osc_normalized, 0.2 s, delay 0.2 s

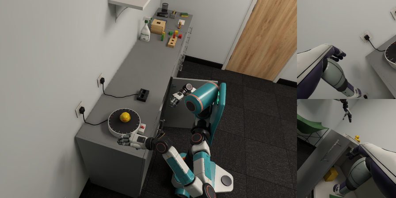R 311 -244 766, 29 57 -76, 35 68 64, 86, tips 15 -3 122, 24 97 121, 7 98 123, -9 32 79, -18 32 70. L 486 397 1086, 48 -1 -88, -88 0 -48, 93, tips 15 10 122, 21 -103 119, 4 -105 123, -13 -106 119, -28 -102 98. Camera 303 941 2086, 13 -66 -74, -95 -28 9

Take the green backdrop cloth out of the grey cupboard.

[0.086, 0.023, -0.226, -0.102, 0.052, 0.013, -0.46, 0.000, 0.045, 0.000, 0.000, -0.043, 0.008, 0.000, -0.042, 0.000, 0.000, 0.000, 0.000, 0.000, 0.000, 0.000, 0.000, 0.000, 0.000, 0.000, 0.000, 0.000, -1.00, 0.000, 0.000, 0.000, 0.000, 0.000, 0.000, 0.000, 0.000, 0.000, 0.000, 0.000, 0.000, 0.000, 0.000, 0.000]
